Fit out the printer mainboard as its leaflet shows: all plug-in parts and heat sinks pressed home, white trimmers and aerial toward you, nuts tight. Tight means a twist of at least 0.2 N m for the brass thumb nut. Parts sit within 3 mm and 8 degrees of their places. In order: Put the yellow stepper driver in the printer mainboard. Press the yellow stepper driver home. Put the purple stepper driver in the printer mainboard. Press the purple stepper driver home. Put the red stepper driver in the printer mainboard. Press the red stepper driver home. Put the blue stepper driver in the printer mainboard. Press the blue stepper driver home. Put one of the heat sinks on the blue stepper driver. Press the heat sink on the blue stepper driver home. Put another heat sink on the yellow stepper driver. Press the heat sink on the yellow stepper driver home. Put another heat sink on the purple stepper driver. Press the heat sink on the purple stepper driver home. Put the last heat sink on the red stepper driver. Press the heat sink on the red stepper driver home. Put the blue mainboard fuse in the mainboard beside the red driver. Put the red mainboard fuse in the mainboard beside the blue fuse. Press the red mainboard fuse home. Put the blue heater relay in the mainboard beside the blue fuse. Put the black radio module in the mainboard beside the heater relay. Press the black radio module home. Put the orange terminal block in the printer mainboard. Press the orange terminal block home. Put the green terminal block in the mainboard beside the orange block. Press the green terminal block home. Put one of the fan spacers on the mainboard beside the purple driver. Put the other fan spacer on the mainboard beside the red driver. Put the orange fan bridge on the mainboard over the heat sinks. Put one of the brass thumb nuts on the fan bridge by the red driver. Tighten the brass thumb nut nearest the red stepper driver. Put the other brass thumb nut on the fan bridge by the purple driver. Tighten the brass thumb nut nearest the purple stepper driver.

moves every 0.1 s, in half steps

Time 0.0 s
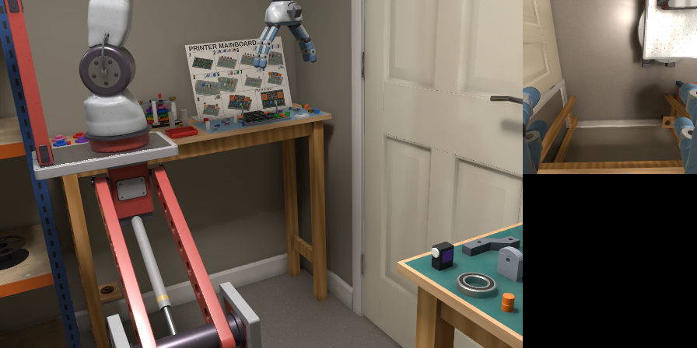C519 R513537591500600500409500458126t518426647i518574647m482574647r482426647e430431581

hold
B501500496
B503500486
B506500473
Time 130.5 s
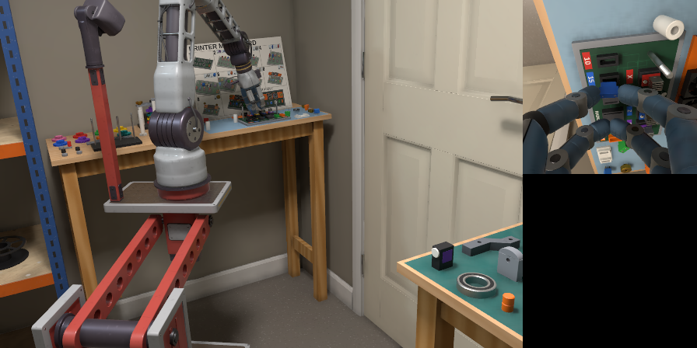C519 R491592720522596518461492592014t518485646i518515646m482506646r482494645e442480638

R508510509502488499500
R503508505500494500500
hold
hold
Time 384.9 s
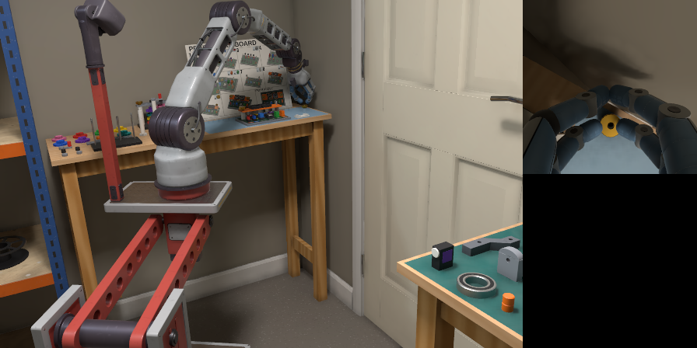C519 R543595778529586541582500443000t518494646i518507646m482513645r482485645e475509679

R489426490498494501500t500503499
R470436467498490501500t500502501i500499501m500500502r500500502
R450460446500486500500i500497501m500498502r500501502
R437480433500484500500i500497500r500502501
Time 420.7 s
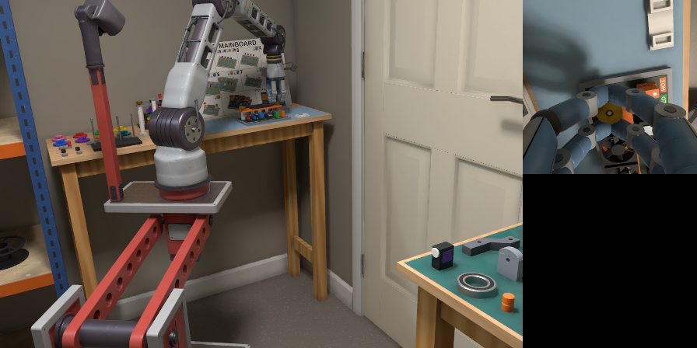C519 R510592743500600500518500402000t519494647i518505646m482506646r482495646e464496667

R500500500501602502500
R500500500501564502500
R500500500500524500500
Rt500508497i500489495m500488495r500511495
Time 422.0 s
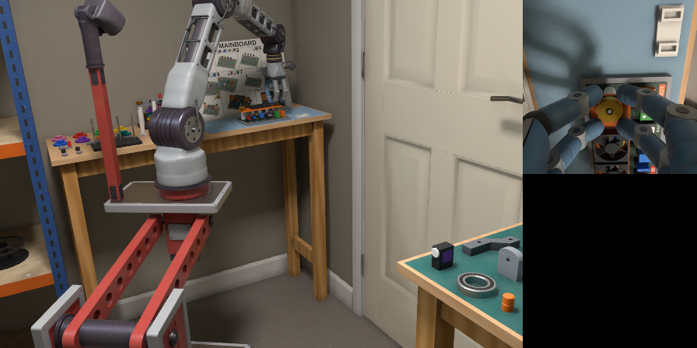C519 R510591743500600500551500414012t519486647i518514647m482514646r482486646e464495667

R500500500500390500500
R500500500500390500500
R500500500500390500500
R500500500500390500500
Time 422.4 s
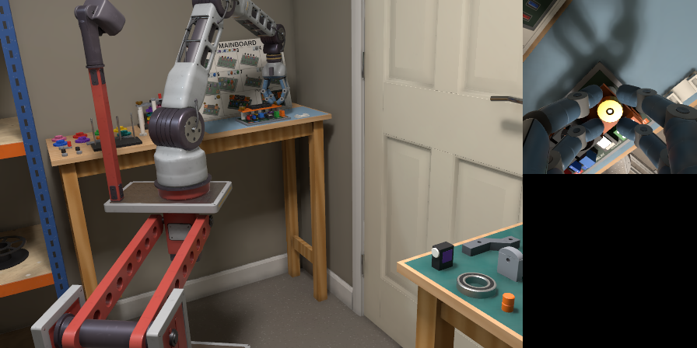C519 R510591743500600500598500479012t519486647i518514646m482514646r482486646e464495667

R500500500500390500500
R500500500500390500500
R500500500500390500500
R500500500500390500500
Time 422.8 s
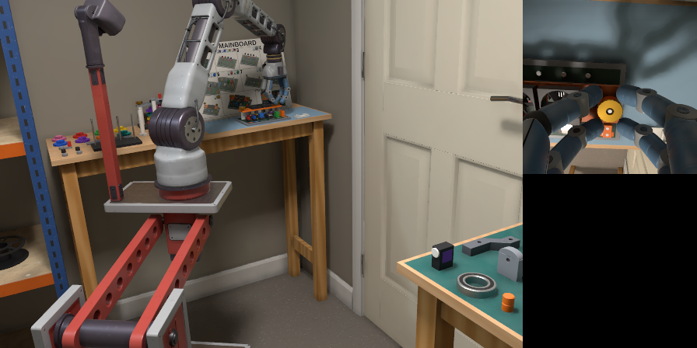C519 R510591743500600500582500558012t519486647i518514646m482514646r482486646e464495667

R500500500500390500500
R500500500500390500500
R500500500499390498500
R500502500501390497500
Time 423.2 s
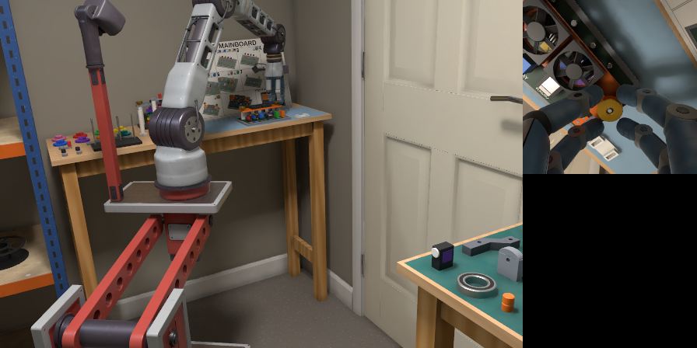C519 R510591743500600500513500599012t519487646i518514646m482514646r482486646e464496667

R500502500500390500500
R500500500500390500500
R500500500500390500500
R500498500500390500500
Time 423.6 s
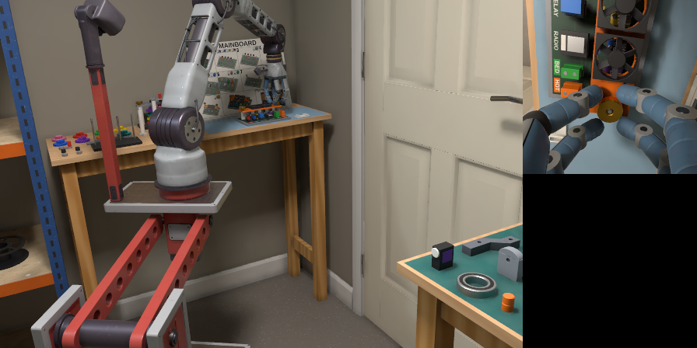C519 R510591743500600500436500577012t519486647i518514646m482514646r482486646e464495667

R500500500500390500500
R500500500499390498500
R500500500499390498500
R500500500500388500500
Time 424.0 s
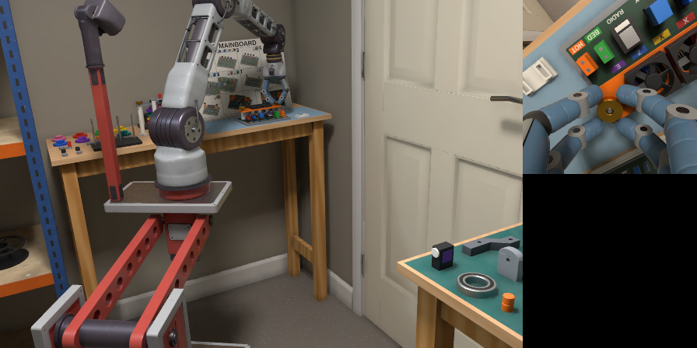C519 R510591743500600500400500505012t519486647i518514646m482514646r482486646e464496667

R500500500500390500500t500502500i500499500m500499500r500501500
R500500500500390500500t500505500i500496500m500495500r500504500
R500500500500398500500
R500502500502436499500t500505500i500496500m500495500r500505500
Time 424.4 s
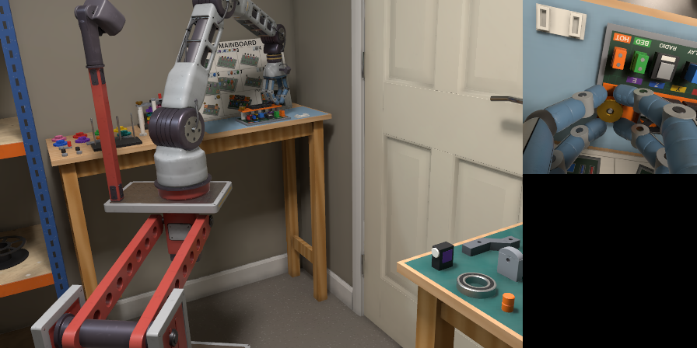C519 R510591743500600500424500434004t519491647i518511646m482510647r482489646e464496668

R500504500502476499500t500505500i500495500m500495500r500505500
Rt500505500m500495500r500505500
R500504500500508500500i500495500r500505500
R500502500500546500500t500503498i500496498m500496498r500504498
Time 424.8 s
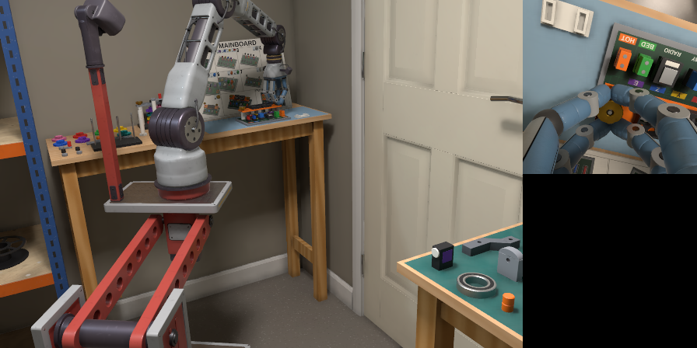C519 R510591743500600500423500436000t519494647i518508647m482507647r482493647e464495667

R500502500498588501500t500507497i500490496m500490496r500509496
R500500500498606501500t500511495i500486493m500485493r500514493
R500500500500610500500m500485493
R500500500500610500500
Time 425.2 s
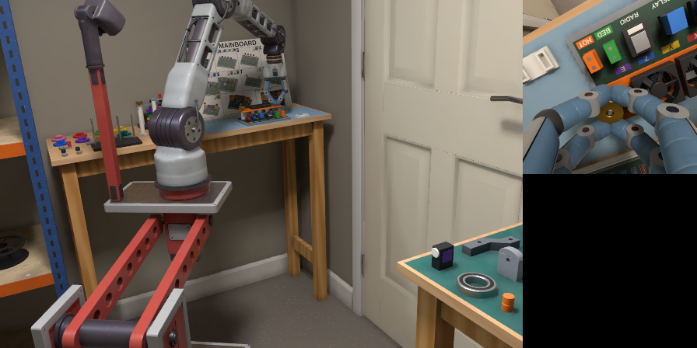C519 R510592743500600500400500509000t519496647i518507646m482506647r482495646e464496668

R500500500501610502500i500486494
R500500500501610502500
R500500500500612500500
R500500500500612500500
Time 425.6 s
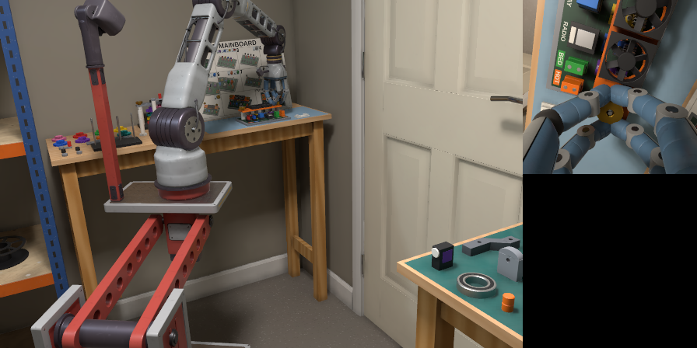C519 R510592743500600500439500580000t519495647i518506647m482506647r482495646e464496668

R500500500500610500500
R500500500500610500500
R500500500501610502500
R500500500501610502500
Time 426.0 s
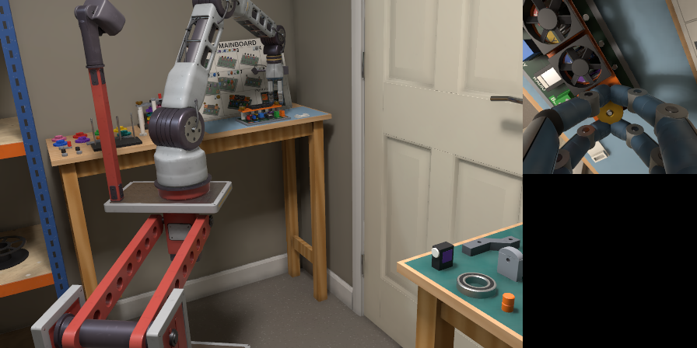C519 R510592743500600500517500599000t519495647i518506647m482506647r482495646e464496668

R500500500500610500500
R500500500500610500500
R500500500501610502500
R500500500501610502500
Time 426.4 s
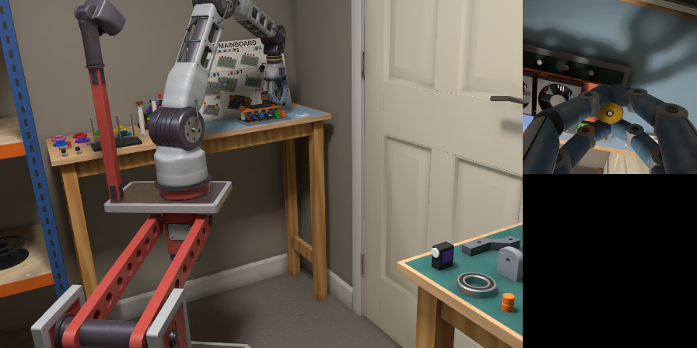C519 R510592743500600500584500554000t519495647i518506647m482506647r482495646e464496667

R500500500500610500500
R500500500500612500500
R500500500500612500500t499507497i500491496m500490496r500509496
R500500500500610500500
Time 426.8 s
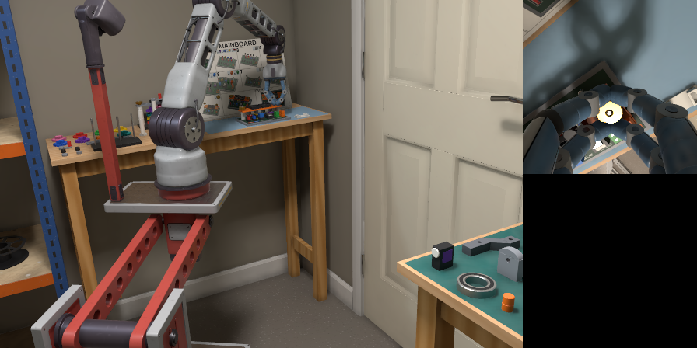C519 R510592743500600500597500474000t519495647i518506646m482506647r482495646e464496668

R498500501501610502500
R500500500501610502500t500507497i500491496m500488495r500510496
R500500500500610500500t500507497i500492497m500490496r500507497
R500500500500610500500t500507497i500493497
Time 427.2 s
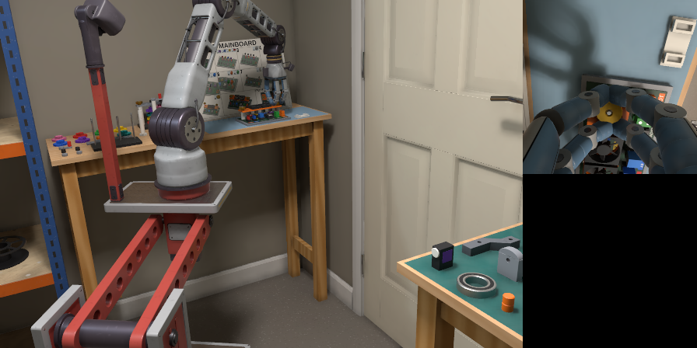C519 R510591743500600500547500412000t519496647i518504646m482507647r482497646e464496667

R498500501500612500500m500490495r500506497
R500500500500612500500m500489495
R500500500501602502500t500506497i500495497m500491496r500504498
R500500500501564502500i500494497r500505498
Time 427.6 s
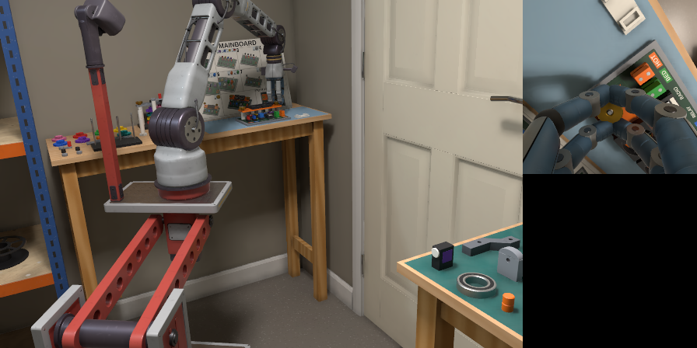C519 R510591743500600500473500404000t519496646i518504645m482507647r482497645e464495667

R500500500500524500500t499506497i500493497m500489495
Rt499507497i500493497m500488495r500508497
Ri500492497m500486494r500509496
Rt500508496i500492496
R500492500t500501498i500498498m500493496r500502498
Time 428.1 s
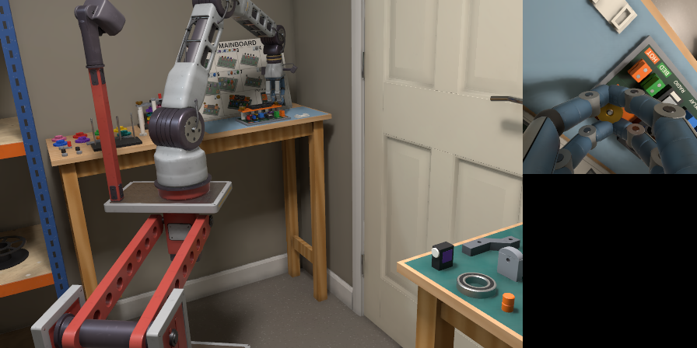C519 R510591743500600500469500405000t519496647i518503646m482507648r482496646e464495667

R500484500500492500500t500489499i500511500m500507498r500489500
R500484500500454500500t500481500i500520501m500516499r500481501
R500494500500414500500t500483501i500519502m500517500r500482501
R500500500499394498500
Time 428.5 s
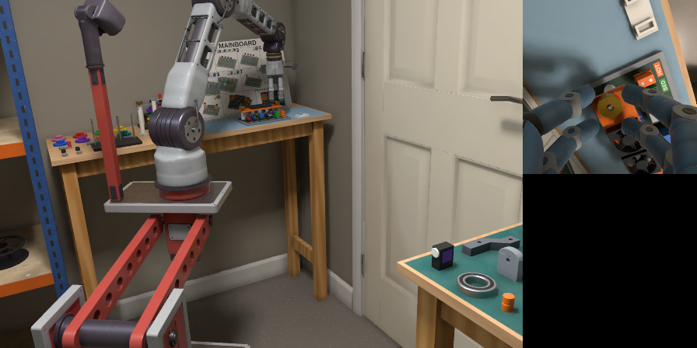C519 R510589743500600500512500401028t519477647i518521646m482521646r482479646e463495667

R500500500499390498500
R500500500500388500500
R500500500500388500500
R500500500500390500500i500501500
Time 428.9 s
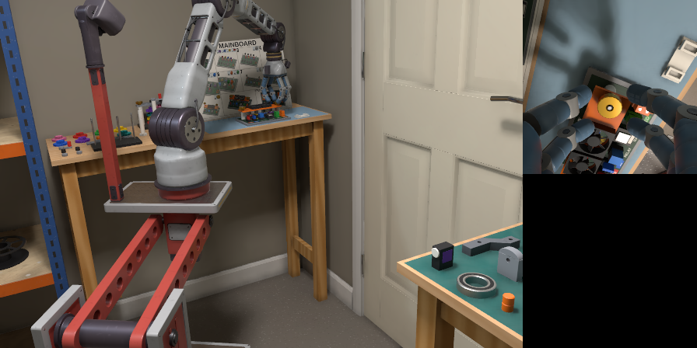C519 R510589743500600500582500442032t519476647i518524647m482525647r482476646e463495667

R500500500500390500500
R500500500500390500500
R500500500500388500500
R500500500500388500500
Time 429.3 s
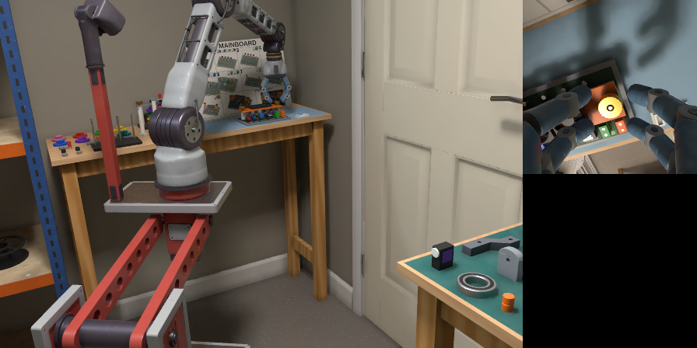C519 R510589743500600500598500522033t519476647i518525647m482525647r482476646e463495667

R500500500500390500500
R500500500502390499500
R500500500502390499500
R500500500499390498500
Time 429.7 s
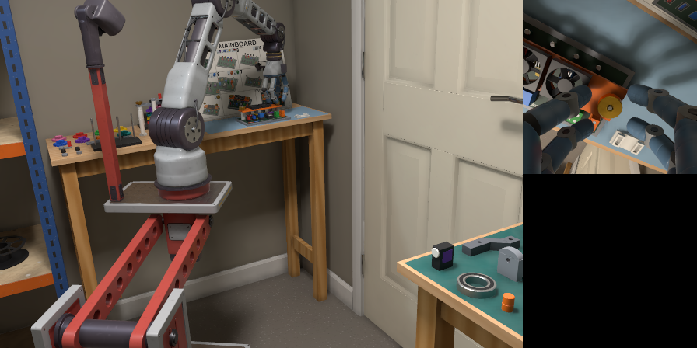C519 R510589743500600500550500586033t519476647i518525647m482525647r482476646e463495667

R500500500499388498500
R500500500500388500500
R500500500500390500500
R500500500499390498500
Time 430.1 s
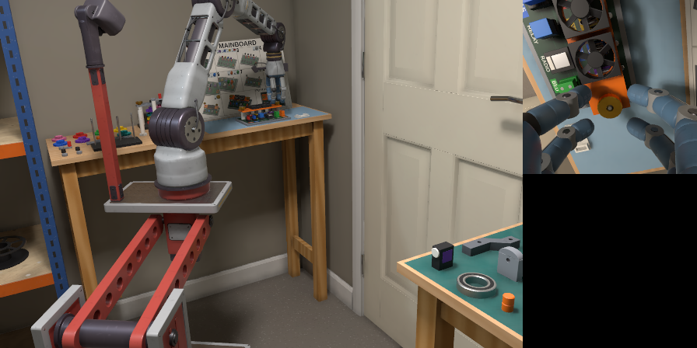C519 R510589743500600500470500595033t519476647i518525647m482525647r482476646e463495667

R500500500499388498500
R500500500500388500500
R500500500500390500500
R500500500500390500500
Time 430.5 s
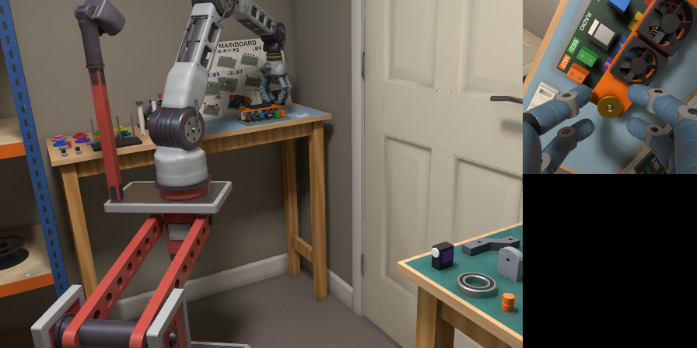C519 R510589743500600500409500542033t519476647i518525647m482525647r482476646e463495667

R501500502500396500500
R501502509500436500500
R501502516
R501502521
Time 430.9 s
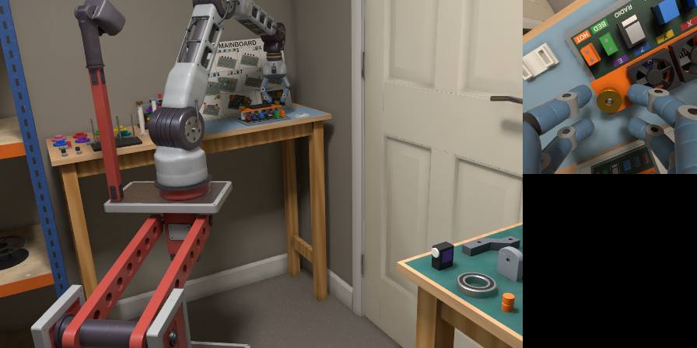C519 R510589745500600500400500504033t519476647i518525647m482525647r482476646e464496668

R502502518
R502502511500502500500
hold
hold
hold
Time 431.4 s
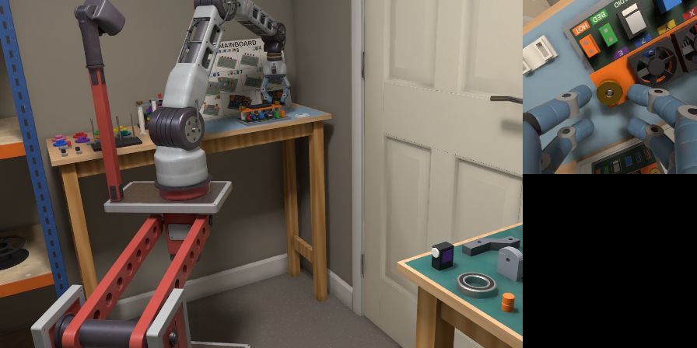C519 R511590747500600500400500505033t519476647i518525647m482525647r482476646e464498670

R501504502
R501510502
R501510502
R500508500
